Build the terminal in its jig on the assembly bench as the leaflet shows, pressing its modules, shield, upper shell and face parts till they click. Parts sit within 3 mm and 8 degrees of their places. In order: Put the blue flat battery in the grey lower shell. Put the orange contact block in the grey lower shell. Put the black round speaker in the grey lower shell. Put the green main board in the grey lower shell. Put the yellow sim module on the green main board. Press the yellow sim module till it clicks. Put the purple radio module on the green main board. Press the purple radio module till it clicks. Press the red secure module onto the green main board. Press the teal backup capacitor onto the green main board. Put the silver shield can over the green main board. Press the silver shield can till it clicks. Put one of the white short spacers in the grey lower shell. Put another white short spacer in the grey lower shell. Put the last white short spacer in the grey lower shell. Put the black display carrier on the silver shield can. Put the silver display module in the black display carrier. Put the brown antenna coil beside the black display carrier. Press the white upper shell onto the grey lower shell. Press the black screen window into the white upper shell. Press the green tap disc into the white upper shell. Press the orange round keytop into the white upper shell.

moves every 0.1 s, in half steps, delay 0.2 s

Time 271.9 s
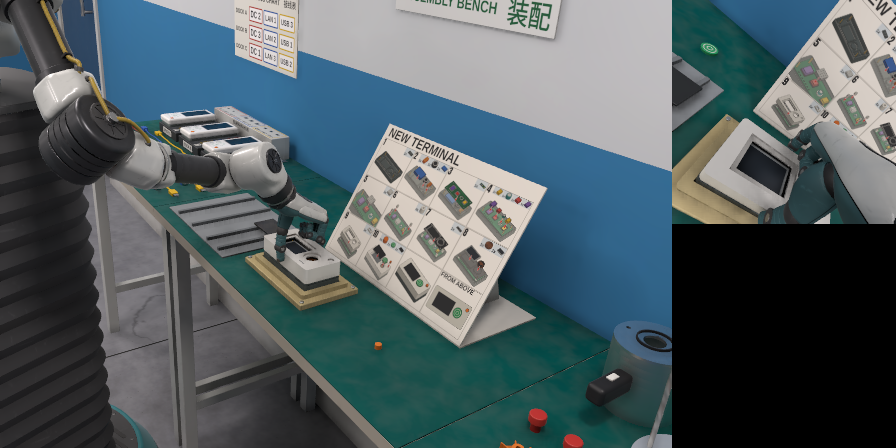C524 R491641535500600500582500557051t515501625i515589626m506545562r490543556l478542551e419567465

R499510502
R499510502
R499508502
hold
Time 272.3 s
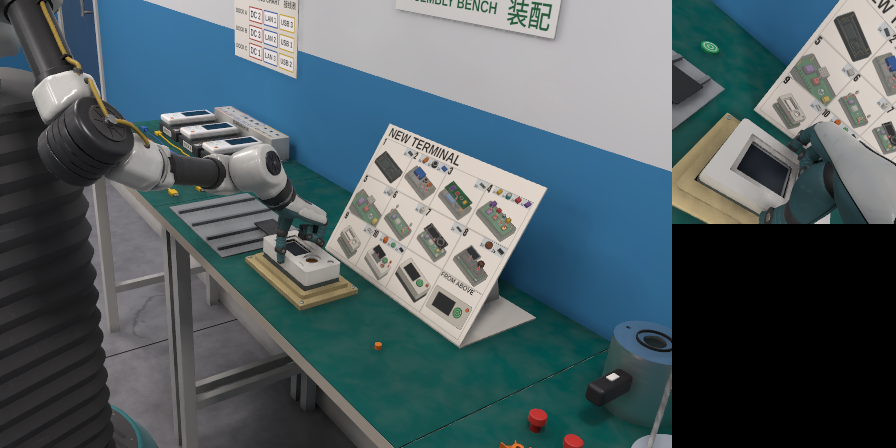C524 R491642535501600500582499557048t514503625i515587626m506545562r490543556l478542551e418568465

R498506499499500502500
hold
hold
R498500499t501523500i502478499
R498496499t501508500i501492500
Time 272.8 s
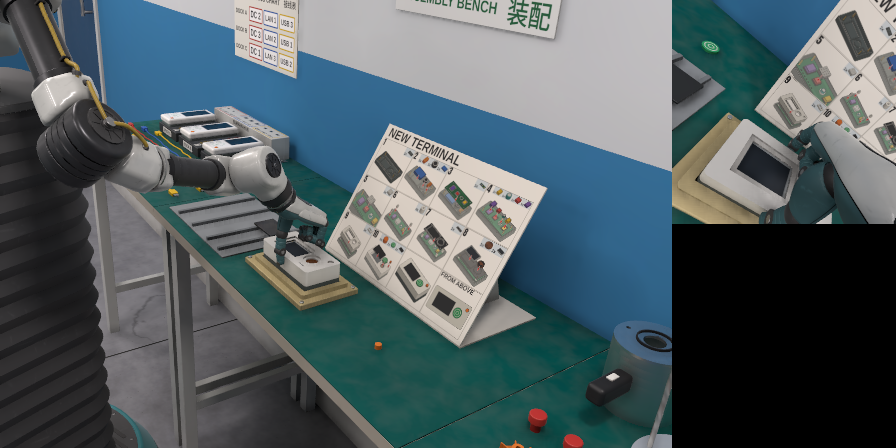C524 R491642536501600501582499557051t514501625i514588625m506545562r490543556l478542551e418569466

R499494502t500499500i500501500
R499490502t500497500i500502500
R499470502t499495500i499504500
R495452506t500499500i500502500m500499503r500499502l500499501
